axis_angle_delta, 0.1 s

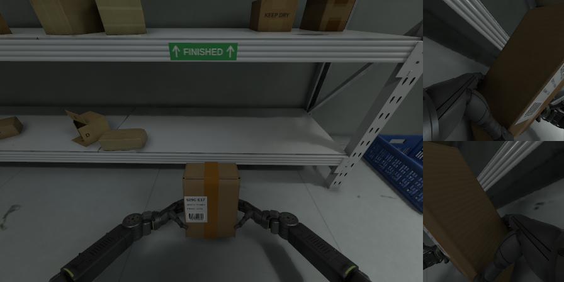R 490 -77 99, -20 97 -16, 98 18 -14, 81, tips 11 -17 100, 16 99 96, 2 96 102, -11 94 100, -24 91 83. L 486 82 102, -18 -97 -15, -98 16 14, 81, tips 12 15 100, 17 -103 94, 2 -99 100, -11 -97 98, -24 -94 81. Base. Head 0 37. Camera 139 0 716, 80 0 -60, 0 -100 0

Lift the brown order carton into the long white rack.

right position: -1.6 0.3 1.0; rotation: 0.06 1.00 0.00 7.6; thumb: 0.4 3.0 0.6; index: 0.2 -0.6 0.3; middle: 0.1 -1.5 0.3; ring: 0.0 -0.3 0.1; little: 0.0 0.0 0.1
left position: -1.5 -0.2 0.9; rotation: -0.04 1.00 -0.01 7.6; thumb: 0.4 -2.8 0.6; index: 0.1 0.6 0.4; middle: 0.1 1.2 0.3; ring: 0.0 0.5 0.2; little: 0.0 -0.1 -0.1
base: 0.0 0.0 0.0
